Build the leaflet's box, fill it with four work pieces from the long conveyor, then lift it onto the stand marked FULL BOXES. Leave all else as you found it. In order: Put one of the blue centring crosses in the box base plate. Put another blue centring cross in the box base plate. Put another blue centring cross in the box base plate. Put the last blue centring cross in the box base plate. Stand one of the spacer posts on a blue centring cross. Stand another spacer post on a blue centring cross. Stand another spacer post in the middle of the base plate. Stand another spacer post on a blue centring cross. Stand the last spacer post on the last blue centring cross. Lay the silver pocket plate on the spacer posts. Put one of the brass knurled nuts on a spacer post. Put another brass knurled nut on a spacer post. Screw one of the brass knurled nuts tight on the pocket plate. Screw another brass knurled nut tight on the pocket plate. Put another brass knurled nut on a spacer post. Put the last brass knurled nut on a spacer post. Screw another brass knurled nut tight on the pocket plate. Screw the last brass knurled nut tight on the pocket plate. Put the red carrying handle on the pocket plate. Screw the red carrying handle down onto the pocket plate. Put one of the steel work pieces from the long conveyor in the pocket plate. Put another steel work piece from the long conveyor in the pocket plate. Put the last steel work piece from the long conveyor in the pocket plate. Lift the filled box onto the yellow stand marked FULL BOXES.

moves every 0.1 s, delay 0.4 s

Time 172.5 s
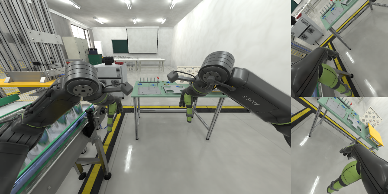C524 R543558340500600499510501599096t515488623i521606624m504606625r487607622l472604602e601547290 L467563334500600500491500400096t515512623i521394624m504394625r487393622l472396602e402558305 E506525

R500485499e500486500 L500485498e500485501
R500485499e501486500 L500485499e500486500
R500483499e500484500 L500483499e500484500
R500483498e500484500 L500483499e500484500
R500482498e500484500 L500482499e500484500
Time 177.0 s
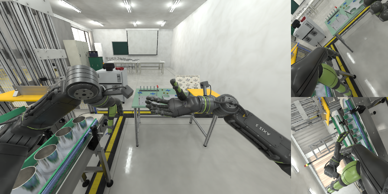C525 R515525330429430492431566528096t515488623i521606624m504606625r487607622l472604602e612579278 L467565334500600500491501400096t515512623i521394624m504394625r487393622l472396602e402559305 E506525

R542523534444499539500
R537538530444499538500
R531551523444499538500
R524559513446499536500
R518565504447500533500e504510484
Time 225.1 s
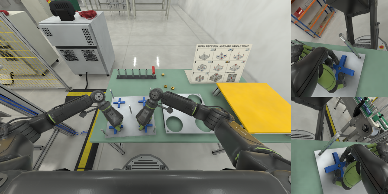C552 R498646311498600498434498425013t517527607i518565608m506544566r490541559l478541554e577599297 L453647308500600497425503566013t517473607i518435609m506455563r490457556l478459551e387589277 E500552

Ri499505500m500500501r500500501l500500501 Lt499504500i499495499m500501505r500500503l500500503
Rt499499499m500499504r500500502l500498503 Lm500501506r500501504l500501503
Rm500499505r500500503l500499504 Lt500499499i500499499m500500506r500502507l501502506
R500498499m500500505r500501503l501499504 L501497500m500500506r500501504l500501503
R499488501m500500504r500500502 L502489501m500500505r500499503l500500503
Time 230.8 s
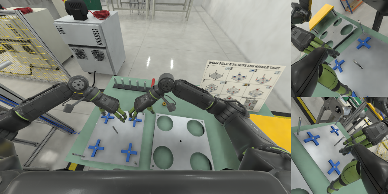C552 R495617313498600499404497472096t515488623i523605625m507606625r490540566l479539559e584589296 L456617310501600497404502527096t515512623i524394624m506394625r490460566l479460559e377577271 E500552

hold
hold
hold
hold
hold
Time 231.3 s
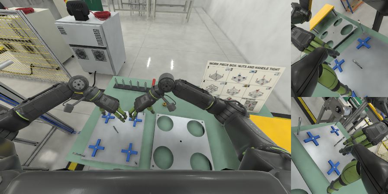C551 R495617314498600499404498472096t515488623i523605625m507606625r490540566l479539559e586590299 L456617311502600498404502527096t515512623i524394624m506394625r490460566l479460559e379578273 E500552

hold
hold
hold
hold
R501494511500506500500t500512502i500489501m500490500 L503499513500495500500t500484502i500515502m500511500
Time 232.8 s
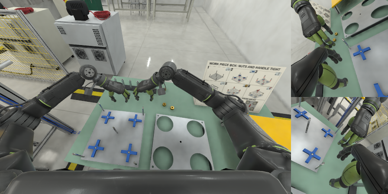C552 R497613341499600499402499520061t515505625i523580626m506581626r490540566l479539559e584586302 L461617341501600498401500489050t515483625i523419626m506419626r490460566l479460559e388580285 E500552

R503501546501524500500t500501499i500497499m500498499 L508499550502480501500t500497500i500505500m500504500r500500501
R503504545501523500500t501505499i500495499m500496499r500500498l500500499 L508500549501480501500t500498500i500504500m500504500r500500501
R502506542501522499500t500502500i500499500m500499500r499500500l500499500 L508501547501482501500t500496499r500500499
R502511534501518499500t500507500i500498500m500498500r500500499l500500499 L507503541502485501500t500501500i500501500m500499500r500500499
R501513523501513500500t500502500i500502500m500502500r500500501l500500501 L505505531502488501500t500497500i500502500m500501500
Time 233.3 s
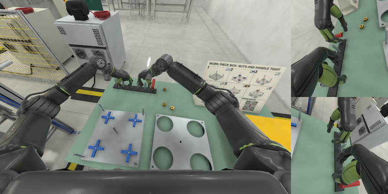C552 R497614367499600499420500561033t515521625i523569626m506569626r490540566l479539559e575583306 L465617369500600499411499455032t515476624i524429626m506429625r490460566l479461559e401579297 E500552

R501509511501507500500 L503503517501493501500t500502500i500501500m500499500
Lt500497500i500502500m500502500
L501498499t500501500i500499500m500501500
hold
R500501498 L501500498
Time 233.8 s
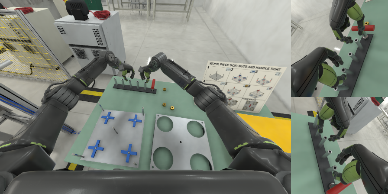C552 R498619385499600499444501583026t515526624i523567625m506567625r490540565l478539559e564580309 L468619390499600499427498432027t515474624i523432625m506431625r490460566l479461559e417576307 E500552

R500509499 L502508498501499500500
R500516499500500499500 L502516497
R500516499e497503499 L502516497
R501512499 L501511498
R501506499 L500506498
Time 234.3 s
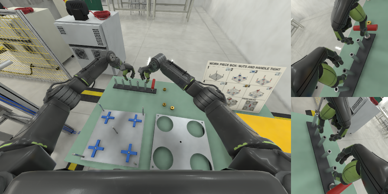C552 R498621385499600499445500583028t515525624i523568625m506568625r490540566l478539560e563581310 L468621391499600500428499431028t515475624i523432625m506432625r490460566l479461559e419576307 E500552

hold
hold
Rt500504500i500496500m500496500 L501498499t500496500i500505500m500504500
hold
Rt500504500i500496500m500496500 Lt500496500i500505500m500504500
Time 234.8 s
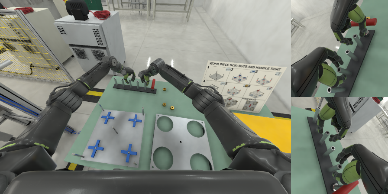C552 R498627386500600499445501583028t515525624i523568625m506568625r490540566l478539560e562583309 L468627390499600500428499431028t515475624i524432625m506432625r490460566l479461559e419579306 E500552

Rt500503500i500496500m500496500 Lt500497500i500505500m500504500
Rt500503500i500496500m500496500 Lt500497500i500505500m500504500
Rt500503500i500496500m500496500 Lt500497500i500506500m500504500
Rt500503500i500496500m500496500 Lt500497500m500504500
Rt500503500i500496500m500496500 Lt500497500m500504500
Rt499504500 Lt500499500
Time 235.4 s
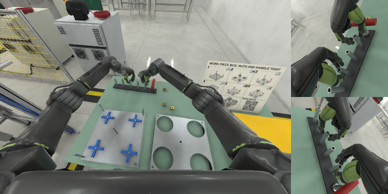C552 R498627386500600499445501583018t515530624i523562625m506563625r490540566l478539560e562583309 L469627390499600500428499431017t515470624i524439626m506438625r490460566l479461559e419579306 E500552

Rt500503499i500500499m500499499 Lt500496499i500503499m500501499
Rt500508497i499498498m500497498r500500498l501500498 Lt501490497i499505498m500503498r500500497l500499498
Rt501513496i499495498m499494497r500500497 Lt501486495i499507497m500505497l501500497
Rt501512496r500500497l501500497 L500498499t501490497i499505499r500500497l501499497
R501494498m499493497r500500497 L500494498t500493498r500500497l501499497
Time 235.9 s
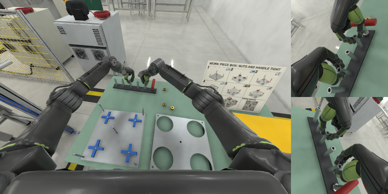C552 R498626386500600499445501583010t515533625i524557625m506558625r490540566l478539560e562583309 L469627390499600500428499431010t515468624i524444626m506442626r490460566l479461559e419579306 E500552

R501489498i499495499m500492497r500500497l501500497 L501489498i499503499r500500497
R501482499t500506499i500498500m500494498r500500497 L501483499r500500497l500500498e499490503
R500477499r500500497l500500498 L500478499r500499497l500500498
R500472499t499507498r500500497l500500498 L500472499
R500469499t499509497i499497499m500493497l500500498 L501468498r500499498l500499498
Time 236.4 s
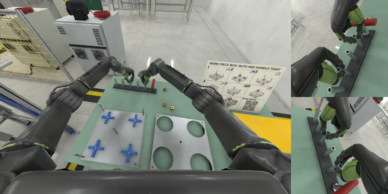C552 R498626385500600499445501583007t516536623i523556624m506559625r490540563l479539557e563582309 L468626390499600500428499431006t516465624i524446625m506441625r490460562l479460556e419579306 E500552

R501462499 L501461498
R501457499r499501499l500501499 L500457498
R501460499 L500460499r500499499l500499499
R500470498 L501470499
R500483498r500501499l500501499 L501483498
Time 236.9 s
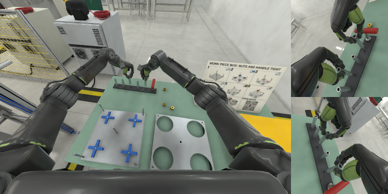C552 R498614386500600500445500583007t516535624i524556625m506559625r491540558l479539553e563577311 L469614390499600500428499431007t516465624i523446625m506441625r490459558l479460553e417573308 E500552

Lt499492498r499499499
hold
Rr500502499l500501499 L501499499
hold
hold
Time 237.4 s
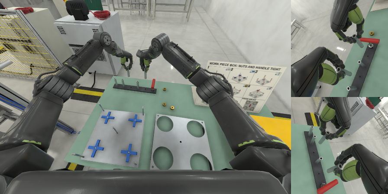C552 R498597385500600499445500583007t516535624i523556625m506559625r490541557l478541552e563569313 L468597390499600500428499431007t516465624i523446625m506441625r490458557l478458551e417565310 E500552

R500498487501500500500 L492498487
R499498474e516506496 L483498475e471505486
R498499464 L474499465e460507478
R498499458t499511497i499496499m500492497 L471499459t500490496m500507497e458508473
R498499456500500501500t499512496m500491496 L470499457t501488496i499504499e460507471
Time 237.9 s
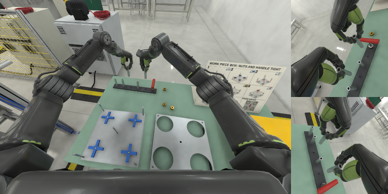C552 R498597383500600500444500583007t516535624i523556625m506559625r490543556l478542551e564570313 L467597388499600500428499431007t515465624i523447625m506441625r490458556l478458551e414566308 E500552

R498499456501500501500t500513496i499495498 L470499458m499508497e462505468
R498499456 L470500458e463502465
R498499455i500496499 L469500458500500500500
R498499455500500500500i500497499 L469499457t500489496
R498499456 L470499457
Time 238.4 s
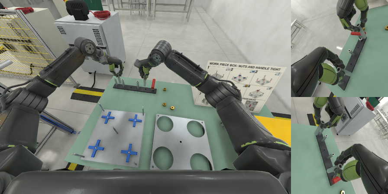C552 R497597365499600501445499583007t515535624i523555625m506558625r490543556l478542551e573574310 L454597370499600501428500430006t516465624i523447625m507441625r490458556l478458551e396569297 E500552

R498499457 L471499458
R498499459500500500500t500511496 L472499461
R499499466 L476499467
R499499474 L482499474
R500499485 L490499485t499491498i499503499
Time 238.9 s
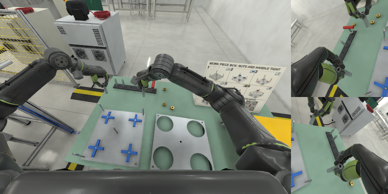C552 R495597341499600503444498583006t516535624i524555625m507558625r490543556l478542551e579579307 L437597348499600502428500430005t516464623i523447625m506441625r490458556l478458551e377568276 E500552

Rt500513496 Lt498494498i500502499m500506497
Ri499497499m499490496
Lt499493498
Li500501500
Rt500512496
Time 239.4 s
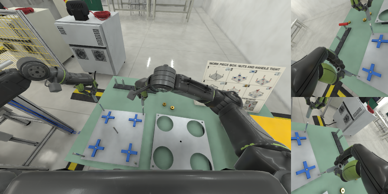C552 R495597328500600503445498583006t516535624i524555625m507558625r490543556l478542551e579581307 L427597335499600501428500431006t515465624i523447625m506442625r490458556l478458551e368561258 E500552

R501501498 L501501499501500500500
R501506499501500500500 L500505500501500499500
R502510499502500501500 L499509501501500499500
R502511499t499511496i499498499m500491495 L499510502501500498500
R501509499 L500508501
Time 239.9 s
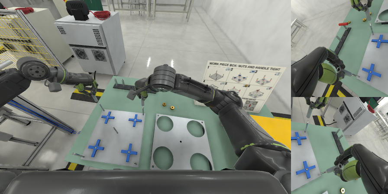C552 R495597328500600502444498583006t516535624i524555625m506558626r490543556l478542551e578581307 L427597335499600501428500431006t515465624i524447625m506442625r490458556l478458551e368561258 E500552

R501506499501500500500 L501505500501500499500
R501504499t499512496i499497499 L501503500
R501503499t499513496 L501503499
R501504499 L501504499
R501505499 L501505499
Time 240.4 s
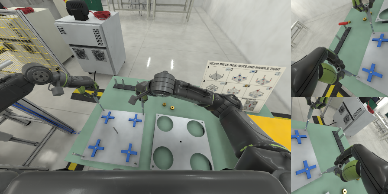C552 R495602328499600504444496583007t516535624i523555625m507558625r490543556l478542551e580584304 L427602336501600503428503431006t515465624i524447625m506442625r490458556l478458551e368562256 E500552

R501504499m499490496 L501504499
hold
hold
R501499499
hold
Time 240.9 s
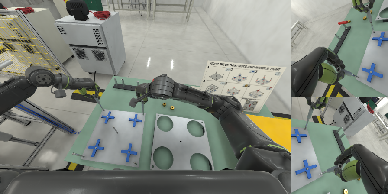C552 R495605328499600505444495583007t515535624i523555625m507558625r490543556l478542551e580586304 L427605336502600503428503431006t515465624i524447625m506442625r490458556l478458551e368563256 E500552

hold
hold
R502499500
L501498500
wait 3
R501511498e503503497 L501512499
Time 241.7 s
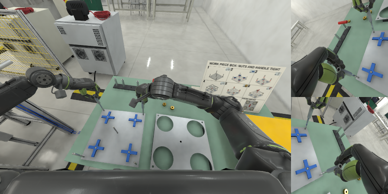C552 R495605328499600505444495583006t515535624i523555625m506558625r490543556l478542551e581586303 L427605336502600503428504431006t515465624i524447625m506442625r490458556l478458551e368563256 E500552

R501525498 L501525499
R501532499 L501531499
R501532500 L501531499
R501530499 L501530499
R500527499 L501526499
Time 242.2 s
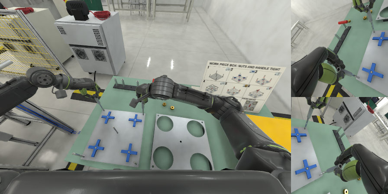C552 R495607328499600505444495583006t515535624i523555625m506558625r490543556l478542551e581587303 L427607337502600503428503431006t515465624i524447625m506442625r490458556l478458551e368563256 E500552

R501519499 L501519499
R501512499 L501512499
R501505499 L501505499
R501501499 L501501499
Rt499512496i500498499m499489494
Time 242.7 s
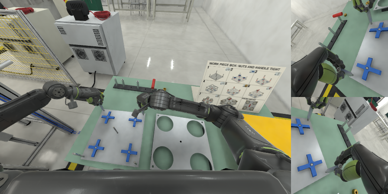C552 R495624328499600505444496583006t515535624i523555625m506558626r490543556l478542551e583595297 L427624337502600503428503431006t515465624i524447625m506442625r490458556l478458551e369568256 E500552

hold
Rt499509497i500498500m500492496 Lt500495498m500504498
Rt500503499i500499500m501498499 Lt500498500i500501500m500501500
Rt500499500i500501500m501501500 Lt500501500i500499500m500499500
Rt500497500i500503500m500503500 Lt500503500i500496500m500497500
